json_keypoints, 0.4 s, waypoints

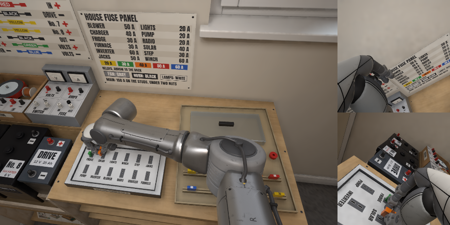R 624 93 70, -1 5 -100, 13 99 4, 3, tips 17 40 134, 26 58 136, 7 59 135, -11 47 60. L 688 71 619, 0 0 -100, -100 0 0, 104, tips 9 10 133, 25 -112 135, 7 -113 135, -11 -113 131. Base. Camera 257 -187 711, 65 4 -76, 2 -100 -3
{"right": {"points": [625.0, 87.8, 190.1, 622.5, 82.1, 69.7, 625.4, 104.5, 70.7], "thumb": [16.7, 39.5, 134.2], "index": [25.8, 57.8, 135.7], "middle": [7.3, 58.8, 135.1], "ring": [-10.7, 46.9, 60.3]}, "left": {"points": [688.6, 70.6, 738.8, 626.6, 70.7, 618.9, 750.3, 70.6, 618.7], "thumb": [8.8, 9.9, 133.1], "index": [24.9, -112.5, 134.8], "middle": [6.5, -112.6, 135.3], "ring": [-11.3, -113.2, 131.3]}, "base": [0.0, 0.0, 0.000]}

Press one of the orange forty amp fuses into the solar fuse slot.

{"right": {"points": [624.5, 86.1, 188.9, 622.2, 81.7, 68.6, 624.7, 101.5, 69.5], "thumb": [14.7, 54.5, 129.2], "index": [23.8, 49.7, 132.7], "middle": [6.3, 52.7, 132.2], "ring": [-10.7, 46.2, 60.6]}, "left": {"points": [688.5, 70.3, 738.9, 626.4, 70.4, 619.0, 750.1, 70.4, 618.8]}, "base": [0.0, 0.2, 0.000]}
